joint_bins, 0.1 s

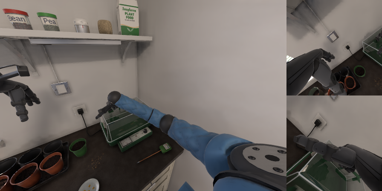R joints 60 21 -47 80 20 -81 33, 661 -189 231, 12 -17 -98, 99 2 11, 41, tips 122 11 54, 28 94 124, 6 44 75, -13 41 67. L joints 75 9 -30 88 27 -116 32, 582 134 441, 0 0 -100, -100 0 0, 96, tips 17 13 122, 29 -106 123, 6 -107 125, -18 -107 121. Torso joints 532. Camera 99 -52 654, 73 -50 -47, -57 -82 0

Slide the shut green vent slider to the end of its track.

128 127 128 127 128 128 128 110 128 128 128 128 127 128 128 128 128 128 128 128 128 128 128 128 128 128 128 255 128 128 128 128 128 128 128 128 128 128 128 128 128
